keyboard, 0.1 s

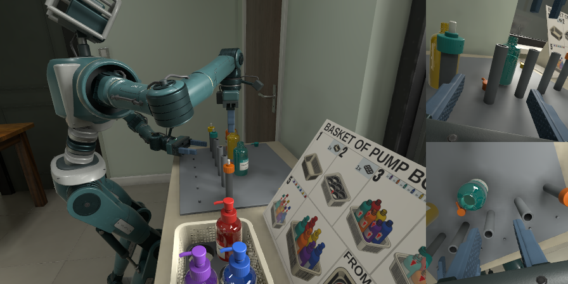R 51 222 761, 0 100 0, -9 0 -100, 42. L -70 346 901, 91 0 -42, -42 0 -91, 80. Base. Camera 1241, -1 34 94, 100 4 0

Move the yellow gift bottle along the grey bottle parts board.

R> d2 f1 w19 i1
